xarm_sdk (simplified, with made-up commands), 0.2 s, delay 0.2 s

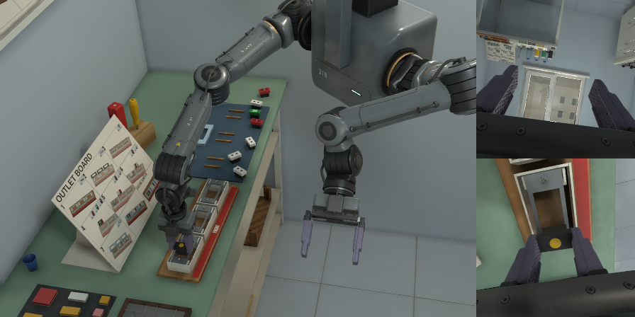R 605 -85 90, -1 0 -100, -63 78 0, 42. L 511 431 420, 66 56 -50, -64 77 0, 94. Base. Camera 1136 1103 1403, -42 -66 -62, -81 58 -7
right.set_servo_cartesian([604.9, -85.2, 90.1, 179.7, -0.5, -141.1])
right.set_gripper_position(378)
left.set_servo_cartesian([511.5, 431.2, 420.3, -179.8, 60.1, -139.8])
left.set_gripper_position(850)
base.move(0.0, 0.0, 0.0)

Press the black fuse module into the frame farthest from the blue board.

right.set_servo_cartesian([607.2, -84.5, 78.8, 179.9, -0.5, -141.1])
right.set_gripper_position(288)
left.set_servo_cartesian([511.5, 430.9, 420.1, -179.8, 60.1, -139.8])
base.move(0.0, 0.2, 0.0)
